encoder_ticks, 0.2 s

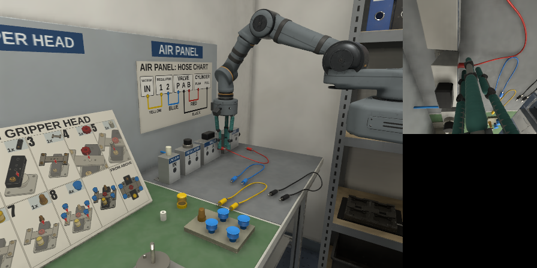R joints -15 11 58 87 -11 41 25, 636 71 63, 0 0 -100, -52 -86 0, 29. Torso joints 880. Base. Camera -39 896 394, 68 -69 -26, -71 -70 0
1873,2178,2708,3037,1927,2509,2330,29,880,0,0,2048

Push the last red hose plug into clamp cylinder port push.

1879,2203,2643,3128,1935,2480,2329,32,880,0,0,2048
